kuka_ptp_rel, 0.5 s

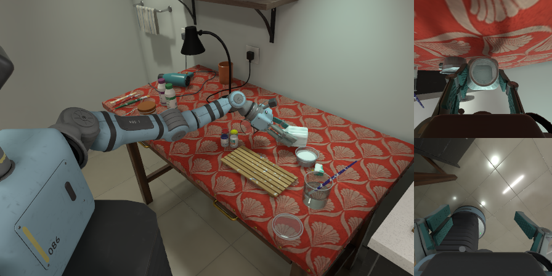R joints 70 0 45 0 -115 0, 553 -212 67, 0 0 -100, 0 -100 0, 120. L joints 49 43 40 68 -55 125, 611 520 57, 83 -12 -54, 18 98 5, 57. Torso joints 189. Camera 417 -304 651, -10 80 -59, 99 7 -7

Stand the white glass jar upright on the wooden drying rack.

R: PTP_REL {A1 0.02, A2 0.01, A3 -0.06, A4 0.00, A5 0.04, A6 0.00}
L: PTP_REL {A1 -3.50, A2 3.07, A3 10.80, A4 -3.05, A5 -7.38, A6 -17.73}
L: GRIP(45.0)
